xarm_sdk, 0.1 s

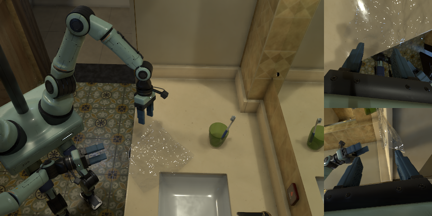R 233 149 818, 34 94 0, 0 0 -100, 70. L 269 370 900, 22 -20 -96, 26 -93 25, 58. Camera 918 -158 1961, -46 45 -77, 69 73 1
right.set_servo_cartesian([232.8, 148.9, 817.5, -90.1, -0.1, -20.1])
right.set_gripper_position(629)
left.set_servo_cartesian([269.5, 370.1, 900.0, 165.3, -9.0, 18.0])
left.set_gripper_position(524)

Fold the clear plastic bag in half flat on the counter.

right.set_servo_cartesian([232.7, 148.9, 817.5, -90.0, -0.1, -20.1])
left.set_servo_cartesian([274.9, 361.2, 898.3, 170.7, -7.1, 6.3])
